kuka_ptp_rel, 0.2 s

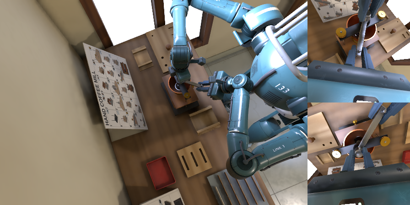R joints 100 49 -87 116 -79 97 70, 393 -183 223, 0 0 -100, 4 100 0, 22. L joints 94 5 -95 129 -136 80 -91, 323 -119 196, 54 -47 -70, -66 -75 0, 16. Torso joints 378. Base. Camera 576 215 1241, -3 -31 -95, -93 37 -9

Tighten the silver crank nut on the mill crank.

R: PTP_REL {A1 0.04, A2 0.00, A3 -0.04, A4 0.01, A5 0.01, A6 -0.03, A7 1.68}
R: GRIP(14.5)
